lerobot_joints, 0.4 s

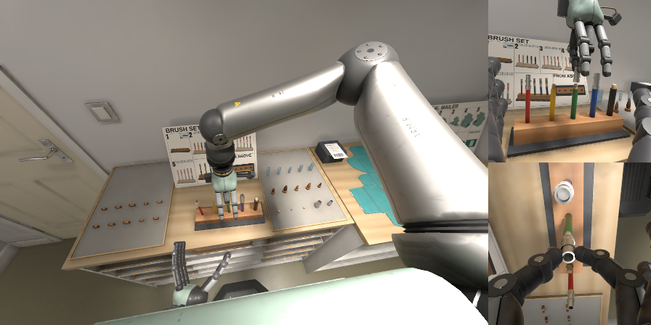R joints 108 9 -110 107 -68 11 7, 440 9 183, 0 0 -100, -100 -1 -1, 9, tips 0 -16 144, 23 79 144, 0 11 146, -23 79 144. L joints -62 -8 2 119 -40 45 67, 268 95 164, 90 -32 31, -33 -94 0, 126, tips 0 76 145, 23 -74 147, 0 -74 147, -23 -74 147. Torso joints 835. Base. Head -8 48. Camera 130 -11 700, 66 -9 -74, -14 -99 0
{"right_j1.pos": 107.9, "right_j2.pos": 8.9, "right_j3.pos": -109.9, "right_j4.pos": 107.5, "right_j5.pos": -68.5, "right_j6.pos": 11.5, "right_j7.pos": 7.4, "right_grip.pos": 7, "right_thumb_x.pos": 0.0, "right_thumb_y.pos": -15.6, "right_thumb_z.pos": 144.4, "right_index_x.pos": 23.0, "right_index_y.pos": 78.8, "right_index_z.pos": 144.4, "right_middle_x.pos": 0.0, "right_middle_y.pos": 11.3, "right_middle_z.pos": 146.3, "right_ring_x.pos": -23.0, "right_ring_y.pos": 78.8, "right_ring_z.pos": 144.4, "left_j1.pos": -61.6, "left_j2.pos": -8.3, "left_j3.pos": 2.1, "left_j4.pos": 119.3, "left_j5.pos": -39.6, "left_j6.pos": 44.5, "left_j7.pos": 67.1, "left_grip.pos": 100, "left_thumb_x.pos": 0.0, "left_thumb_y.pos": 75.7, "left_thumb_z.pos": 144.8, "left_index_x.pos": 23.0, "left_index_y.pos": -73.6, "left_index_z.pos": 147.0, "left_middle_x.pos": 0.0, "left_middle_y.pos": -73.8, "left_middle_z.pos": 146.8, "left_ring_x.pos": -23.0, "left_ring_y.pos": -73.8, "left_ring_z.pos": 146.8, "t1.pos": 835.2, "forward.pos": 0.0, "left.pos": 0.0, "turn_left.pos": 0.0, "pan.pos": -8.0, "tilt.pos": 48.1}

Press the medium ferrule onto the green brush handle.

{"right_j1.pos": 107.3, "right_j2.pos": 8.7, "right_j3.pos": -110.2, "right_j4.pos": 107.2, "right_j5.pos": -68.2, "right_j6.pos": 10.9, "right_j7.pos": 7.3, "right_grip.pos": 0, "right_thumb_x.pos": 0.0, "right_thumb_y.pos": -9.3, "right_thumb_z.pos": 142.3, "right_index_x.pos": 23.0, "right_index_y.pos": 78.5, "right_index_z.pos": 144.5, "right_middle_x.pos": 0.0, "right_middle_y.pos": 0.5, "right_middle_z.pos": 142.1, "right_ring_x.pos": -23.0, "right_ring_y.pos": 78.5, "right_ring_z.pos": 144.5, "left_j1.pos": -61.6, "left_j2.pos": -8.3, "left_j3.pos": 2.1, "left_j4.pos": 119.3, "left_j5.pos": -39.6, "left_j6.pos": 44.5, "left_j7.pos": 67.1, "left_grip.pos": 100, "left_thumb_x.pos": 0.0, "left_thumb_y.pos": 75.8, "left_thumb_z.pos": 144.7, "left_index_x.pos": 23.0, "left_index_y.pos": -74.5, "left_index_z.pos": 147.1, "left_middle_x.pos": 0.0, "left_middle_y.pos": -73.4, "left_middle_z.pos": 146.9, "left_ring_x.pos": -23.0, "left_ring_y.pos": -73.4, "left_ring_z.pos": 146.9, "t1.pos": 835.2, "forward.pos": 0.0, "left.pos": -0.1, "turn_left.pos": 0.0, "pan.pos": -8.0, "tilt.pos": 48.1}
